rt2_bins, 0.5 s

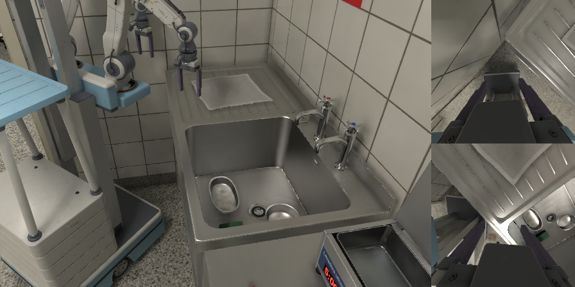R 380 -479 1038, 0 0 -100, 3 -100 0, 80. L 586 -37 1035, 0 0 -100, 3 -100 0, 69. Camera -614 -1267 1690, 67 45 -59, 56 -83 1

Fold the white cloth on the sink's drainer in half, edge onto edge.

0 162 128 117 128 128 193 80 154 73 118 129 128 193 80
